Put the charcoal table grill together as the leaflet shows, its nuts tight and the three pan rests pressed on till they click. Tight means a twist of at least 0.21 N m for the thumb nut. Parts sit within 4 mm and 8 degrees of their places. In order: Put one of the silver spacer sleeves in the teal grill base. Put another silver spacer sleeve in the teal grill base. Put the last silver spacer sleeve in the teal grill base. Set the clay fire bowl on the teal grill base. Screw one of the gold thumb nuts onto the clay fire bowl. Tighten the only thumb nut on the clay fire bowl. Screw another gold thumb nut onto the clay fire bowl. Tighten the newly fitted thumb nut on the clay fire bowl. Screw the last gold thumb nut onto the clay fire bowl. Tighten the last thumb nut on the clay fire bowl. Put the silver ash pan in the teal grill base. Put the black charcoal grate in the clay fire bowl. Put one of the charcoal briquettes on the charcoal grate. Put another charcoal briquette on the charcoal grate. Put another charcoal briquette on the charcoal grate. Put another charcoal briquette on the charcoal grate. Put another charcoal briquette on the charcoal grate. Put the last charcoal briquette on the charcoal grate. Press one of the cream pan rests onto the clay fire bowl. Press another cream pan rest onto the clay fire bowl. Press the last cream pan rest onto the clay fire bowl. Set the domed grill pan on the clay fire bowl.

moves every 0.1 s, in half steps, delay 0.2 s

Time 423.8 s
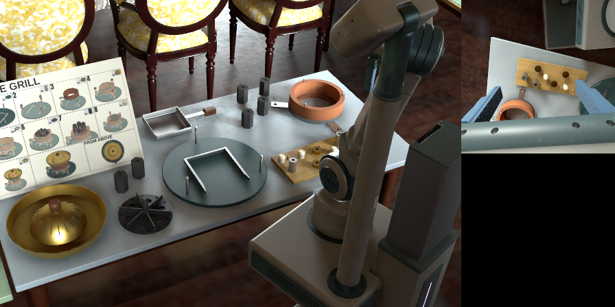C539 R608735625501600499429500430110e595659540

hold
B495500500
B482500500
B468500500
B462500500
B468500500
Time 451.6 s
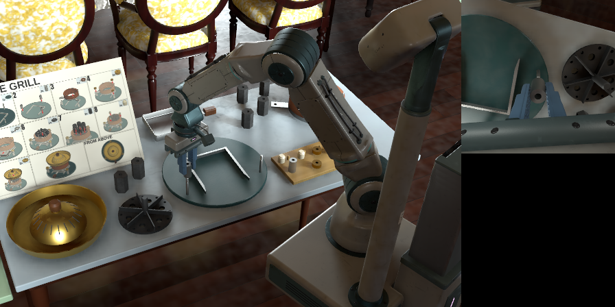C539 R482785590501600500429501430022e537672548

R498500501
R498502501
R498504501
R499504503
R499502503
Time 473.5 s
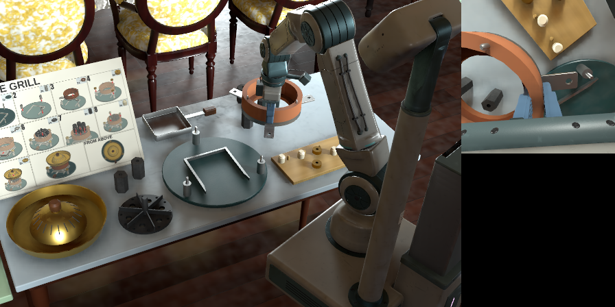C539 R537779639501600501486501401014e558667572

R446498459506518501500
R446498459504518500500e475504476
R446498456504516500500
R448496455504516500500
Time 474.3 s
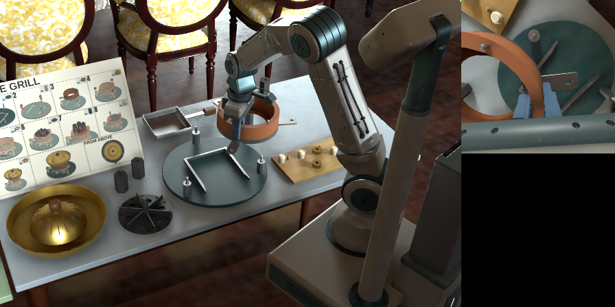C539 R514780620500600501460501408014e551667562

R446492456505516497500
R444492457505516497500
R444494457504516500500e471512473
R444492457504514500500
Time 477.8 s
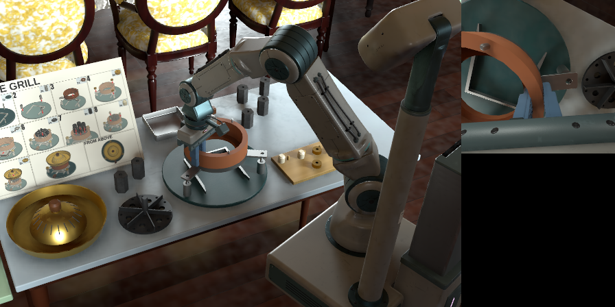C539 R489787600502600500441501419014e537673553

R500496500
R499496498
R501496497
R502498499505500497500
R503500501
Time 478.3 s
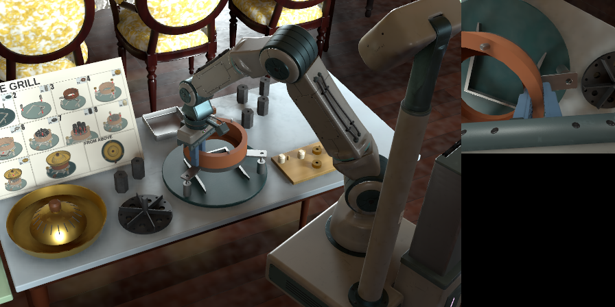C539 R488787600502600500442501419014e537673553

R504500502
R503502501
R503502501
R501502502
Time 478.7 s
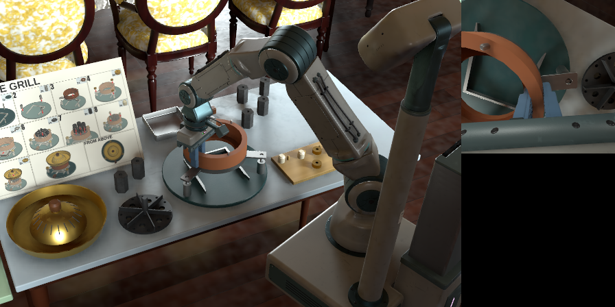C539 R488788600502600500442501419014e536673553

R501500502
hold
R503494501
hold
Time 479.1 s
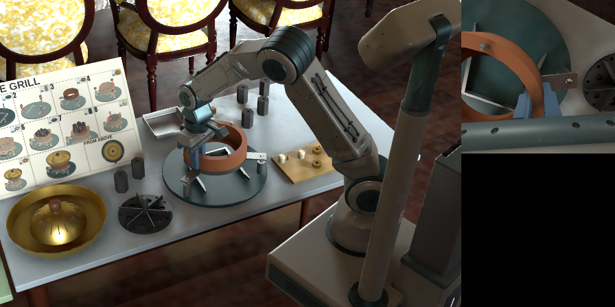C539 R488790600502600500442501419014e535674553

hold
R501498502
R501500502
R501502502
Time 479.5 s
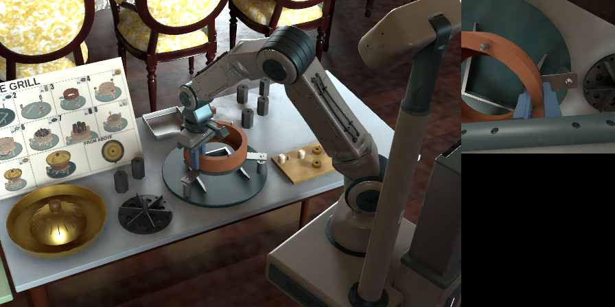C539 R488790600502600500442501419014e535674553

R501502502
R501502502
R501502502
R503502501e493506497
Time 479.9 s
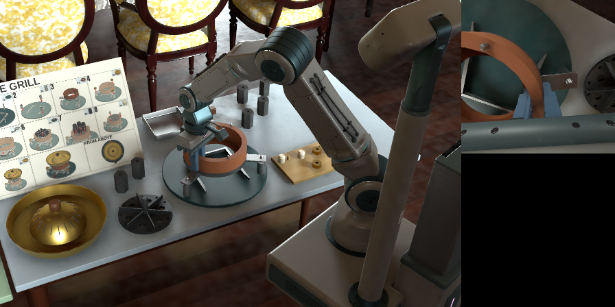C539 R488791600502600500442501419014e534675554

R503502501e493506497
R503500501e494506494
Re493506493
Re493506493
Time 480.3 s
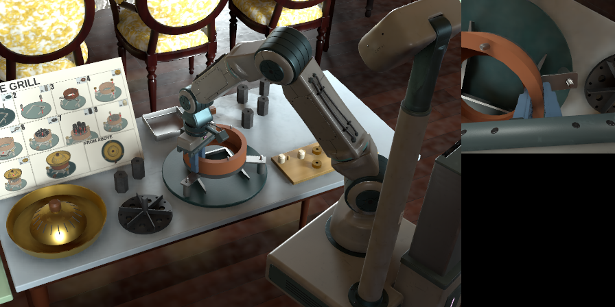C539 R488792600502600500442501419014e534675554

Re493504493
Re493504493
Re494504494
R500500500500500500530
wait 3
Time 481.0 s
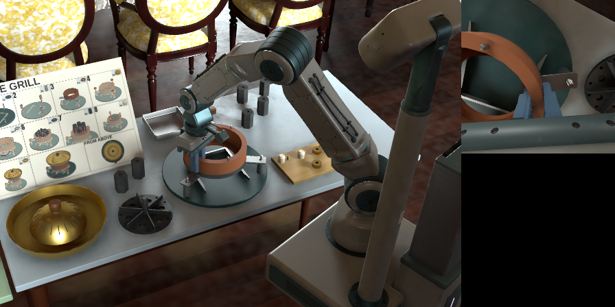C539 R488792600501600499441500419019e534675555

hold
hold
R500490500
R500478500
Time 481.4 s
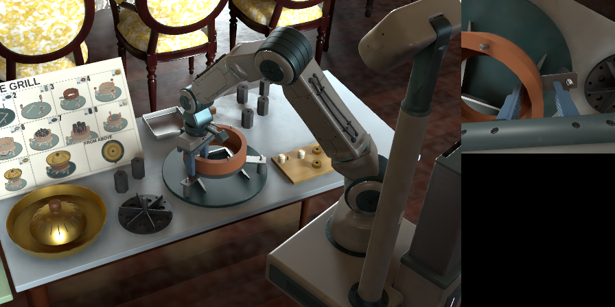C539 R488792600502600500441501419044e534675554

R502458499
R503442498
R517430504500496500500
R532430510500492500500
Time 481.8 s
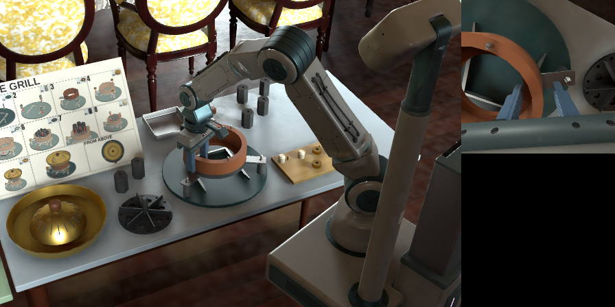C539 R488790600502600500442501419044e536673553

R558452518499480498500
R579476524499468498500
R590494526499462498500
R590500526500462500500
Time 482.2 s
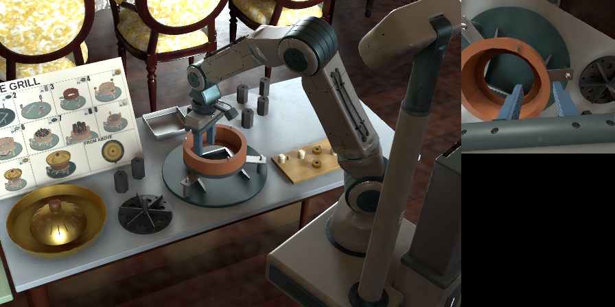C539 R495775602502600500447501415044e547667552

R589502524500462500500
R589502524500462500500
R590502526500462500500
R589500524500462500500
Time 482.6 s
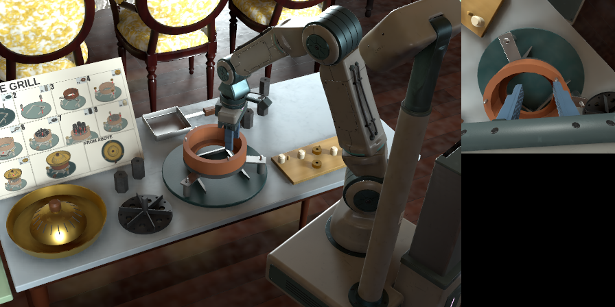C539 R513774607502600500472501404044e559662555

R590500523501462497500
R589502522501462497500
R590504523499462498500
R589502524500462500500
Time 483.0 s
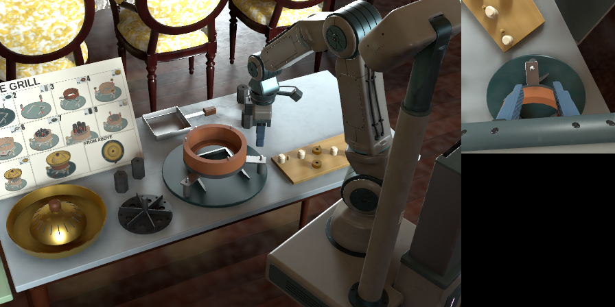C539 R532775612502600501500501400044e569660556

R589502522500462500500
R588506520500462500500
R586516519499462498500
R579532521499462498500
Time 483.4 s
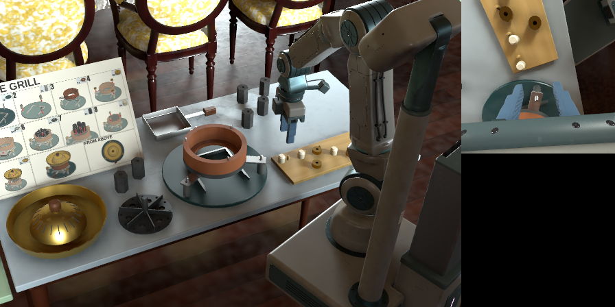C539 R551775617501600501527501404044e577658556

R565554516500462500500
R549572514500462500500e457518556
R532576510502470499500
R523568509502480499500
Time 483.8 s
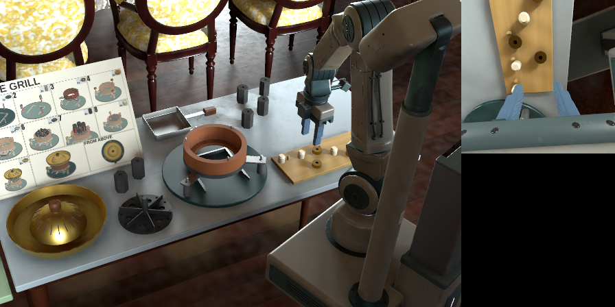C539 R567782621501600501552500415044e576659561

R515548505500490500500
R508528502
R503512501
R500504500
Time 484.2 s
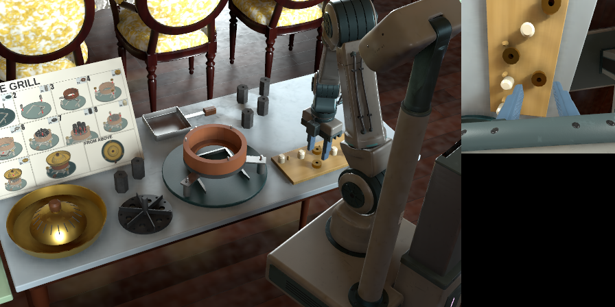C539 R572795623501600501565500424044e569664574

hold
hold
hold
hold
hold
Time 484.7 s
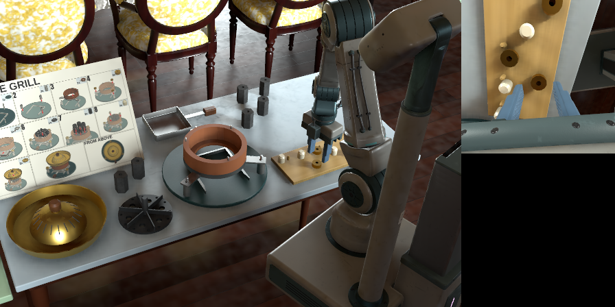C539 R573797623501600501565500424044e569665575

R497500499
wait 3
R500504500
R501510502
R503518501
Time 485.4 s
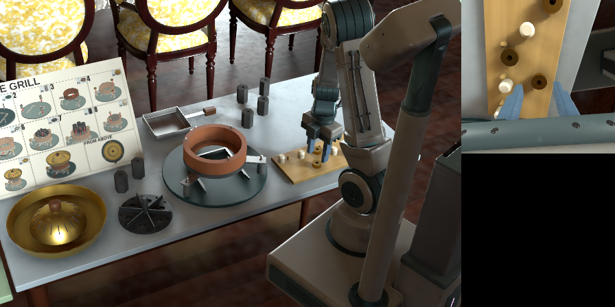C539 R573797623501600501565500424044e569665575

R502522499
R501526497
R502526499
R502522499
